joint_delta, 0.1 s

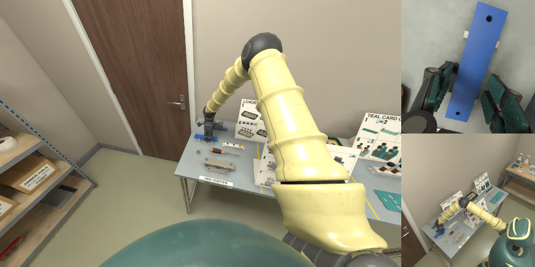R joints 117 11 9 86 -25 -33 -47, 830 -258 30, 1 0 -100, 88 -47 1, 56. Torso joints 775. Camera 131 -21 749, 71 -18 -68, -24 -97 0

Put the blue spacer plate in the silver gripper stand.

R499500500499500500500496
